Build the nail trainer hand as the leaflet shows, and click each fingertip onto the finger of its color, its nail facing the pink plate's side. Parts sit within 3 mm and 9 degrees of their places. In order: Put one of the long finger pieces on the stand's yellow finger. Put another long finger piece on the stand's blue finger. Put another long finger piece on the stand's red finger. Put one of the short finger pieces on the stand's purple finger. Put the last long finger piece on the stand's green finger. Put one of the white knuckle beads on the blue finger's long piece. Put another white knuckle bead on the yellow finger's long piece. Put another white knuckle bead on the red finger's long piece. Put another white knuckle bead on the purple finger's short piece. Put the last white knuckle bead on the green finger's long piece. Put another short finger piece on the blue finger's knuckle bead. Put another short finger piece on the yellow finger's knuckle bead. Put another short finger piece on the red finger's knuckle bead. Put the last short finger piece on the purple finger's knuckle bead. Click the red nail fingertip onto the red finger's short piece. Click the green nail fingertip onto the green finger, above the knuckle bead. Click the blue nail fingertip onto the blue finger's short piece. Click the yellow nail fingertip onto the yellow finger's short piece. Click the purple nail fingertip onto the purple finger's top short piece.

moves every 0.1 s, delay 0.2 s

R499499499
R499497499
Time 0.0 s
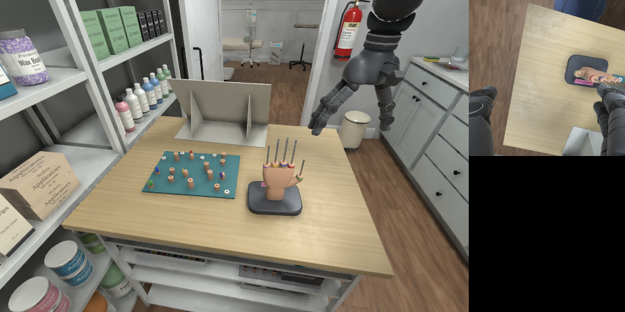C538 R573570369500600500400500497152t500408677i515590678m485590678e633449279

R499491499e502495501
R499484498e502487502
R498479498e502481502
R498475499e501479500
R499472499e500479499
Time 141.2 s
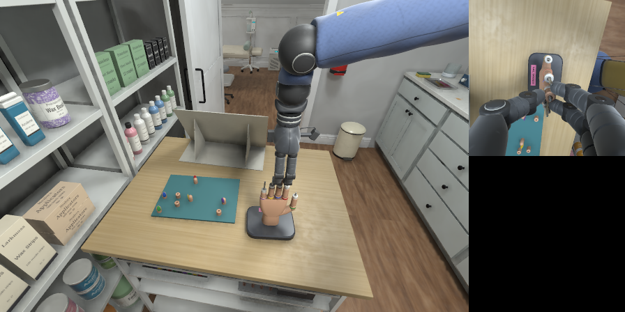C538 R534613367501600495494495400005t500486676i515515678m485514678e627490332

Rt500502499i500498499m500499499
Rt500500499i500499500m500499500
Rt500499500i500502500m500501500
Rt500497500i500503500m500503500
Rt500496500i500504500m500504500
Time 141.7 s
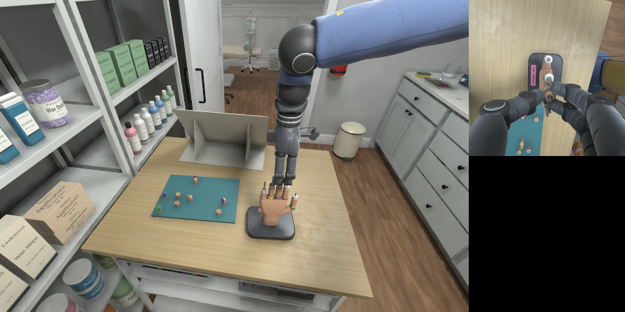C538 R534613367501600495494495400007t500485677i515515678m485515678e627490332

Rt500491500i500508500m500508500
Ri500506500
hold
hold
hold
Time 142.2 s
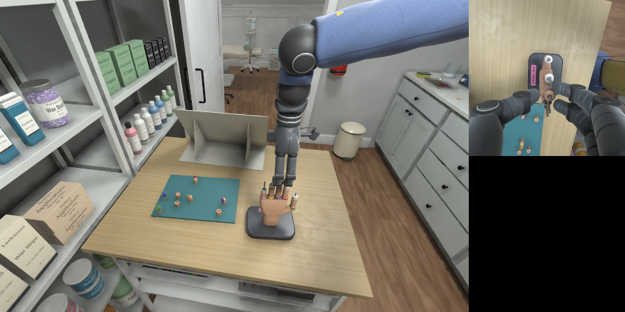C538 R534613367501600495494495400024t500476677i515523678m485522678e627490332

R498494499
R499485499
R494480500
R485480502
R471488505500499500500
R456498507e465496520
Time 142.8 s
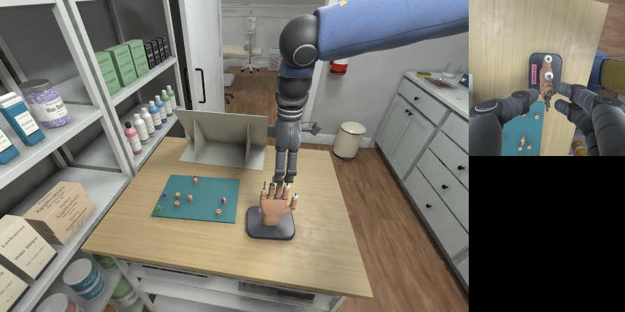C538 R533608368501600495494495400025t500475677i515523678m485524678e627488331

R447511509500498500500e455502528
R443523508500497500500e452512532
R447534507500497501500e454521532
R453543506500496502500e459528531
R460549505500496502500e463534530
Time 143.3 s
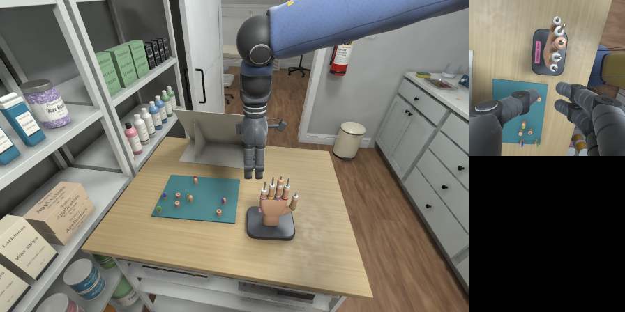C538 R510610372502600494497494400025t500475677i515523678m485524678e605487343

R465554504501497501500e466538528
R470554503501497501500e470538524
R476551503e476536520
R483543502501499501500e483532515
R489531500e490524510
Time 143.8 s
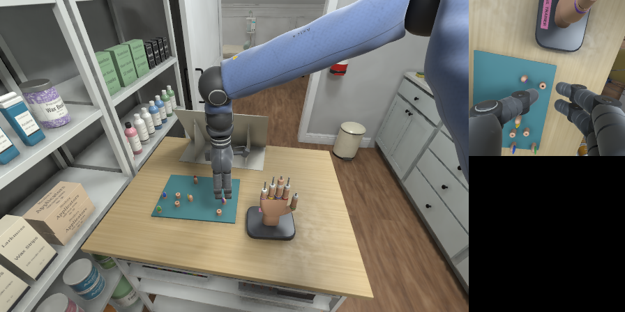C538 R488638375501600493504493400025t500475677i515523678m485524678e582504358

R495518499
R498506499
hold
hold
R498510499
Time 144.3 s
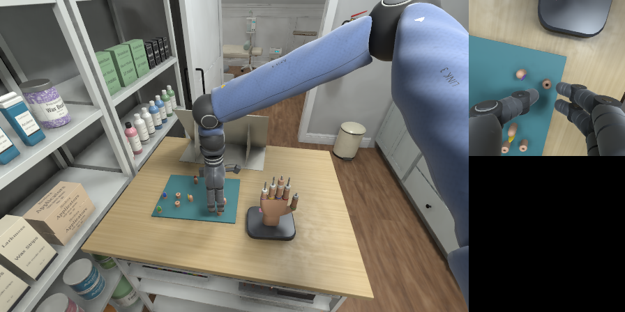C538 R483653376501600493504493400025t500475677i515523678m485524678e576514363

R497520499
R498522499
R498518498
R499512498
R499507498
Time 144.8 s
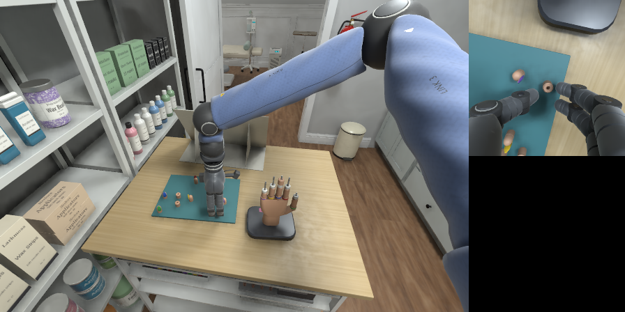C538 R482660376501600493505493400025t500475677i515523678m485524678e575519365

R499503498
hold
hold
hold
Rt500505500i500496500m500496500
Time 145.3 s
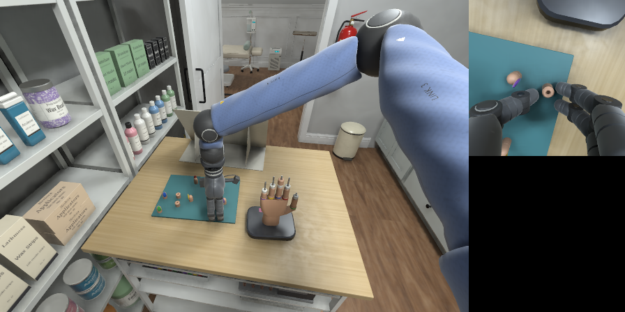C538 R482664376501600494505494400025t500475677i515523678m485524678e574523366

Ri500495500m500495500
Rt500506500i500495500m500495500
Rt500506500i500495500m500495500
Ri500495500m500495500
Rt500503498i500498499m500498499
Rt500505498i500496498m500498499
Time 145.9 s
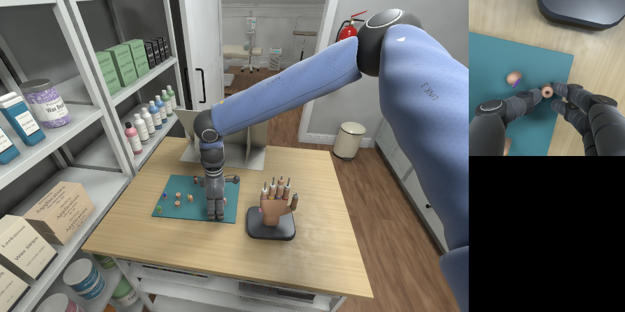C538 R482664376501600494505494400013t500482677i515518679m485517678e574523366

Rt500507496i500494497m500496498
R499497499t500506498
R499489499t500506498i500492498e502493498
R500479499e504486496
R504467498e510479493
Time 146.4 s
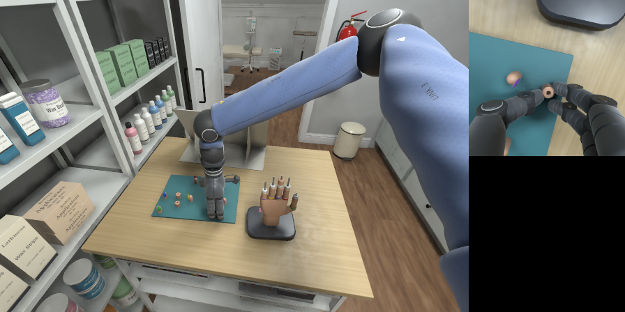C538 R482664375501600494505494400008t500484676i515518678m485512676e574522366

R509457497i500491497m500499500e517472489
R518450495500501500500e526469485
R525447494500502500500e534467481
R528447492499503500500e535469479
R529449491499503499500e535471478
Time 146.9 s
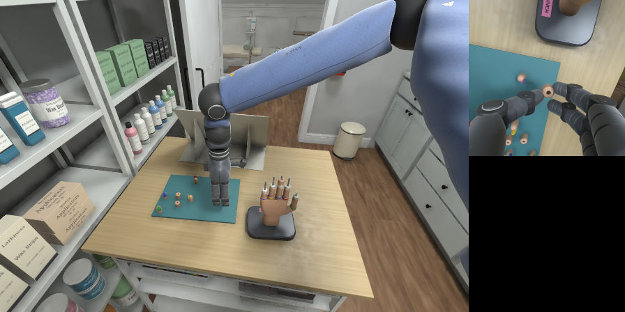C538 R489642374500600495503495400008t500484676i515518678m485511676e582509360

R531451492499503499500e536473476
R533453492499504499500e538475474
R535454491e540476471
R537456490499502499500e538479470
R537463491499502499500e536485472
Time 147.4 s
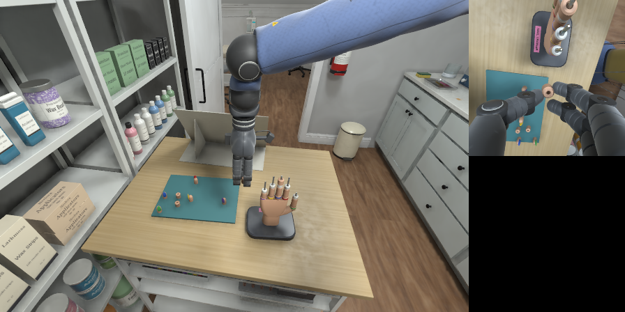C538 R506615370499600495497495400008t500484676i515518678m485511676e603492347

R534472492499502499500e532490475
R526482494e524495482
R519491496e517499489
R509497498
R501498499
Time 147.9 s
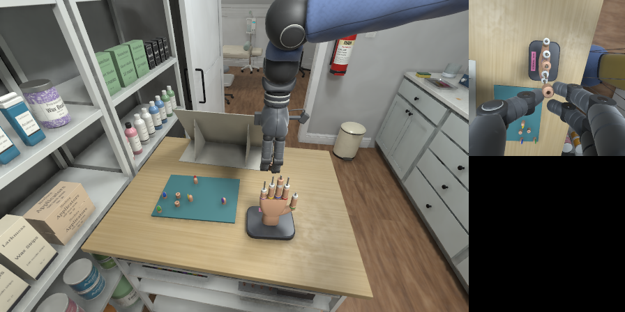C538 R524599367499600494495494400007t500484676i515518678m485511676e621483332

hold
hold
R499511500497500498500
R499522502495500498500
R499521502496500498500
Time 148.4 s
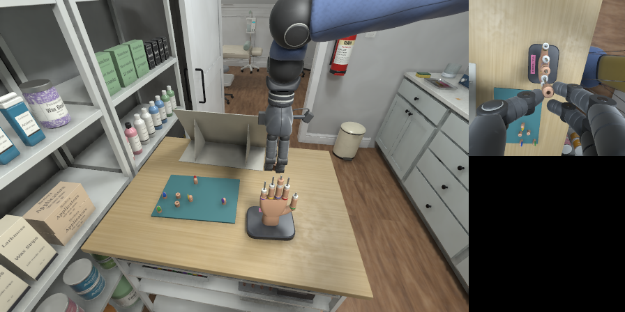C538 R526600367500600493494493400007t500484676i515518678m485511676e623483330

R499514499499500499500
R499514497e502508504
R499517497e502510505
R499515498i500490496e501510506
R499510499
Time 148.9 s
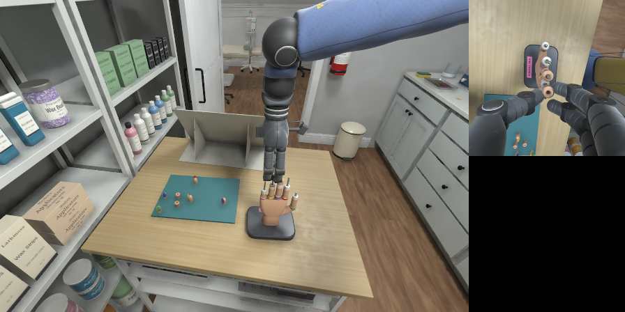C538 R526611367502599488494489401007t500484676i515517678m485511676e620488336

R499504499
hold
hold
Rt500504499i500493498
Rt500501500i500498499
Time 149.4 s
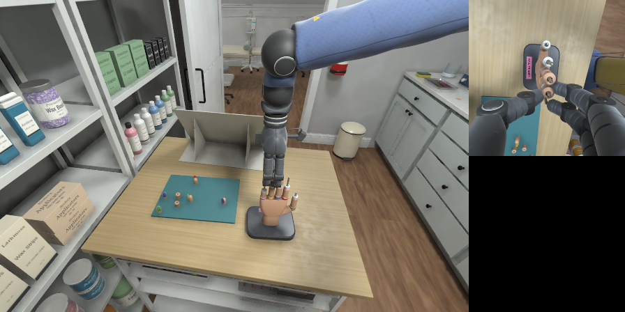C538 R526615367502599489494489401007t500484676i515517678m485511676e619491338

Rt500499500i500501500m500501500
Rt500498500i500502500m500503500
Rt500497500i500503500m500504500
Rt500496499i500504499m500505500
Rt500497500i500503500m500504501
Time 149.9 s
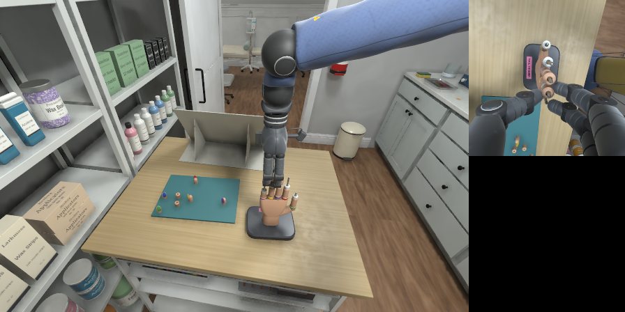C538 R526615367502599489494489401011t500482676i515519678m485513676e619491338

Rt500497500i500501500m500505501
R499497499m500504501
R499489499m500504501
R498481499
R493482499
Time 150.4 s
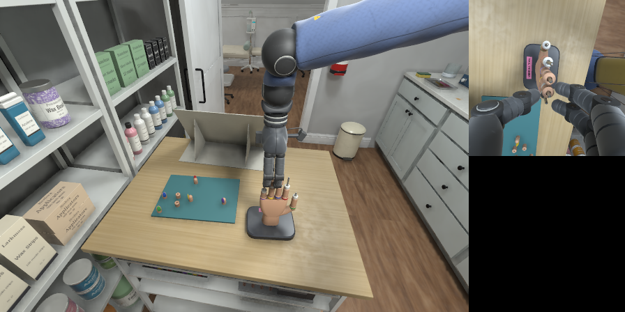C538 R526614367502599489494489401020t500478676i515521678m485519677e619491338

R486487501
R471493506500498500500e476495510
R457500509500495500500e462497518
R447507511501491500500e452502524
R443513513501487501500e447505525
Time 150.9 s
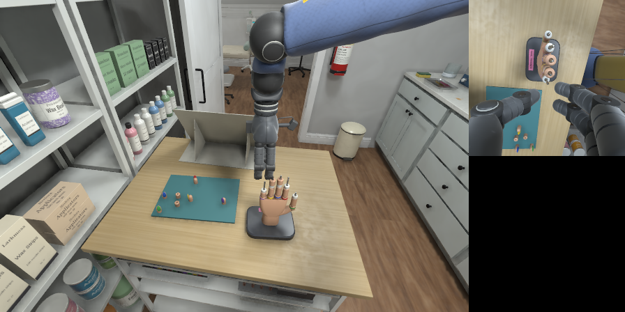C538 R517607369502599489497489401021t500478676i515521678m485521678e613486339

R442516513501483501500
R441519513502480501500
R441523511502479502500
R441526510502479502500e441514516
R443531510502479502500e441516513
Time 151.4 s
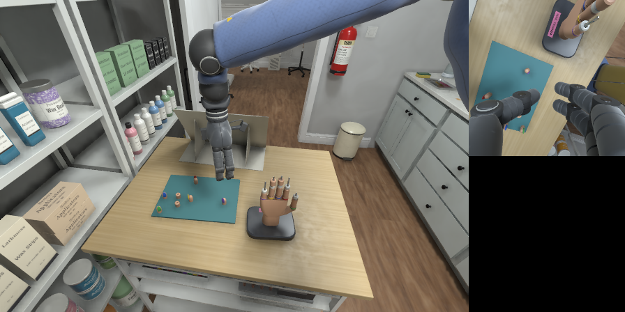C538 R486617377505599491527490404021t500478676i515521678m485521678e582489351

R445534510502479502500e444521512
R450538509502481502500e449524511
R454540509502484502500
R460539508502489502500
R466536506502492502500
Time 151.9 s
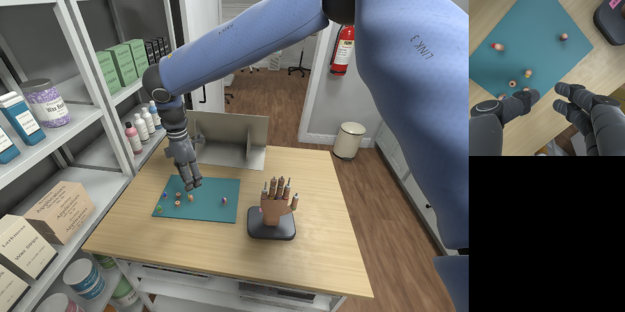C538 R456636382505600493561492421021t500478676i515521678m485521678e549498358

R476528504
R485521503501498501500
R493511502
hold
hold
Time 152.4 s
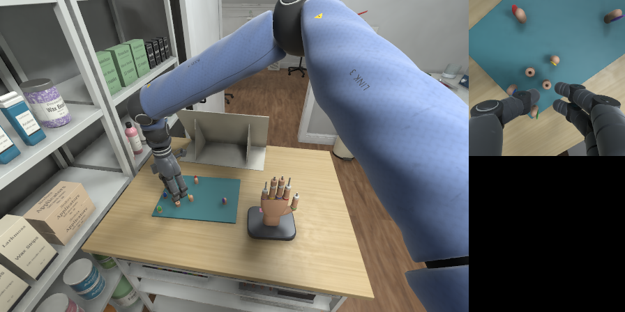C538 R442652386505600495569493428021t500478676i515521678m485521678e531511361

hold
hold
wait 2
R500500499
hold
hold
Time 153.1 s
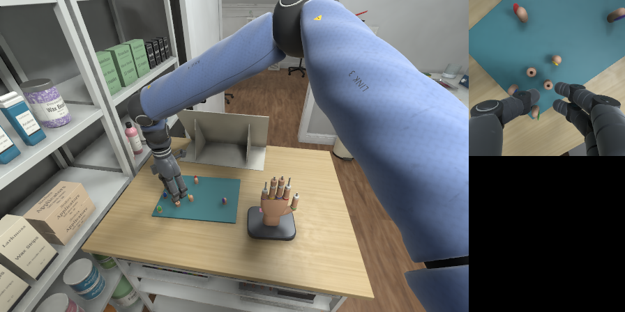C538 R442653386504600495569494428021t500478676i515521678m485521678e531512361

hold
R500509500
R501519501
R501521500
R500516499
R500512498
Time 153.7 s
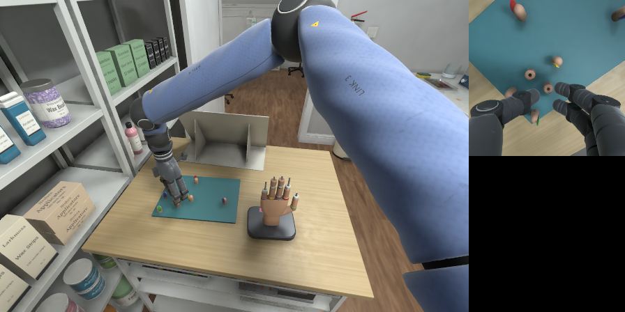C538 R443657386504600495569494428021t500478676i515521678m485521678e530516363

R500508498e496506501
R500503499
hold
hold
R499499499t500504500i500495500m500496500
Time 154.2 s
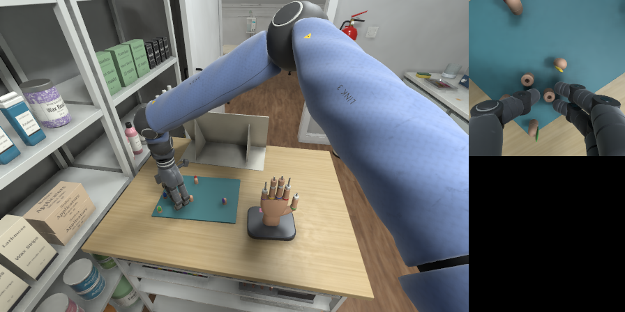C538 R443664386504600495569494428021t500478676i515521678m485521678e529519363

hold
Rt500504500i500495500
Rt500504500i500495500m500496500
Rt500504500m500496500
Rt500501500i500499500m500500501
Rt500502499i500498499m500499500
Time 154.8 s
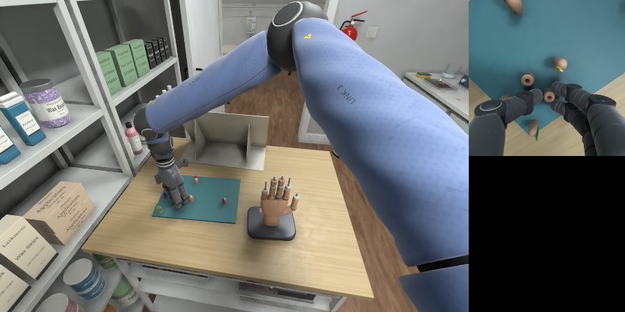C538 R443664386504600495569494428011t500482676i515516678m485517678e529519363

Rt500504498i500496498m500498498
R500494499t500502499i500498499m500499499
R500484499t500503499i500497499m500498499
R503477498
R508475497t500504499i500496499m500497499
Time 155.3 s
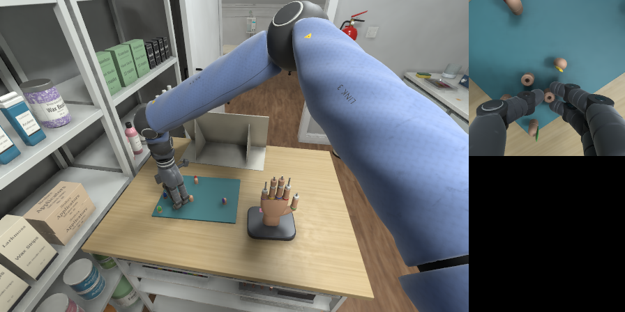C538 R443663386504600495569494428007t500484676i515513677m485515677e530519363

R518472496500501500500
R529467494500502500500
R539463492500504500500t500504498m500497499e541472494
R546461489499505499500t500505498m500496499
R550460487499506499500t500506498i500496498
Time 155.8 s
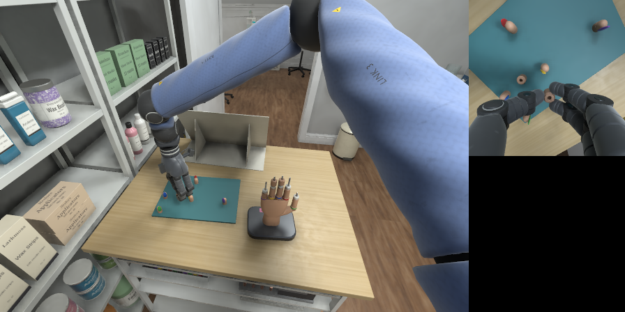C538 R451648385504600496568495427006t500485676i515513678m485515677e541508361

R550461487499508500500i500495498
R549464488499509500500e553477486
R550466488499509499500m500495498
R551466488499509499500i500498500m500494498
R552467489499509499500
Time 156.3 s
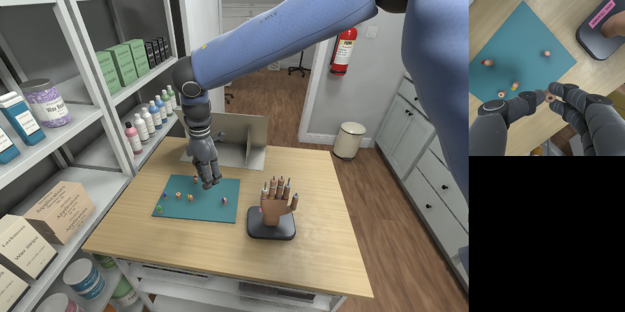C538 R478627379502600496558495419004t500486675i515511677m485515678e570492355

R553467489499509499500e551483475
R552469488499508499500e549483472
R553471488499507499500e549488471
R555474489499507499500e551492470
R554478489499506499500e548495470
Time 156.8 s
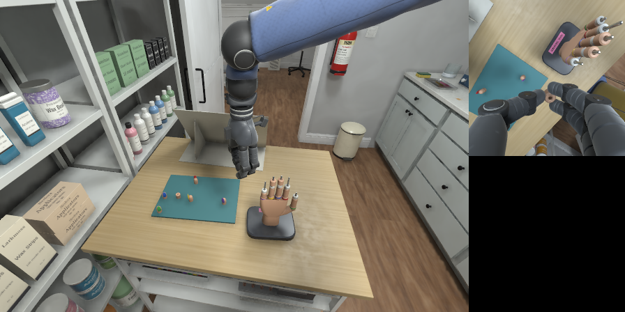C538 R507610373501600496544496410003t500487676i515510677m485515678e601481341

R551484490e543498471
R541490492499502499500
R529494493
R515497495
R505499498
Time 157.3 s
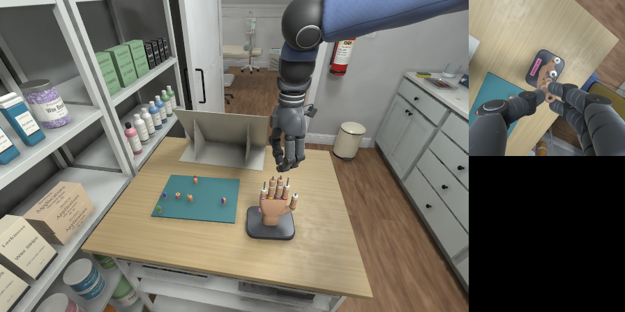C538 R535600368501600495536495407003t500487676i515510677m485515677e627479324

Rt500503499i500499500m500495499
Ri500499500
R499499498500500499500i500499500
R499505499499500499500i500500499
R499516500497500500500i500501500
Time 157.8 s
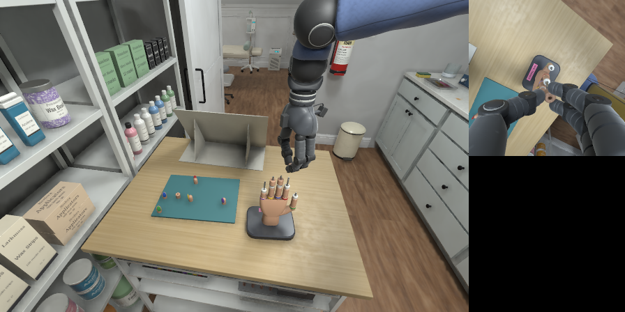C538 R539599367501600494535494407004t500486676i515510677m485515678e630479322

R499521500496500500500t500503499m500496498e498513512
R499517499e499509508
R498514499i500499500m500495498e501509506
R499516499e502511507
R500516499
